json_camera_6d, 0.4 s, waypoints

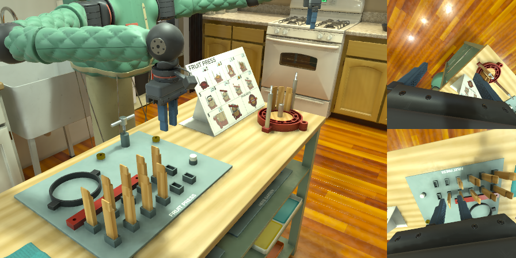R -65 -14 850, 0 89 45, -55 38 -75, 28. L 552 -495 1542, 0 89 45, -16 45 -88, 110. Base. Camera 615, 0 -89 -45
{"right": {"position": [-0.065, -0.014, 0.850], "rotation": [0.838, 0.245, -0.488, -0.546, 0.381, -0.746], "gripper": 0.028}, "left": {"position": [0.552, -0.495, 1.542], "rotation": [0.988, 0.069, -0.139, -0.156, 0.447, -0.881], "gripper": 0.110}, "base": [0.000, 0.000, 0.000]}

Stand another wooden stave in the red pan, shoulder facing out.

{"right": {"position": [-0.089, 0.079, 0.862], "rotation": [0.832, 0.249, -0.495, -0.554, 0.376, -0.743], "gripper": 0.028}, "left": {"position": [0.552, -0.495, 1.541], "rotation": [0.987, 0.070, -0.143, -0.159, 0.447, -0.880], "gripper": 0.110}, "base": [0.000, 0.000, 0.000]}
